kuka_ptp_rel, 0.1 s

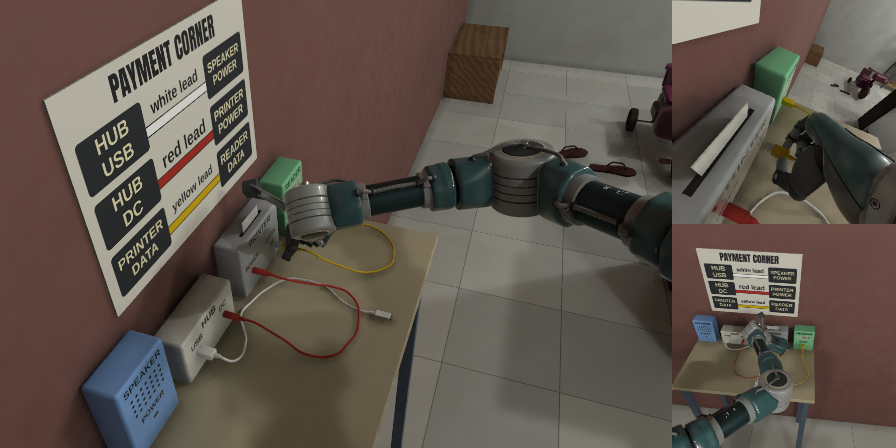R joints 76 38 -85 72 39 -87 128, 701 -290 31, 33 4 -94, 12 -99 -1, 4, tips 18 32 107, 18 59 109, 6 45 62, -10 42 56, -22 41 51. Torso joints 679. Base. Camera 286 395 702, 34 -72 -61, -90 -43 0

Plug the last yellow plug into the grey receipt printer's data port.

PTP_REL {A1 0.10, A2 -0.59, A3 0.09, A4 -1.07, A5 0.00, A6 0.28, A7 -0.41}
GRIP(0.0)
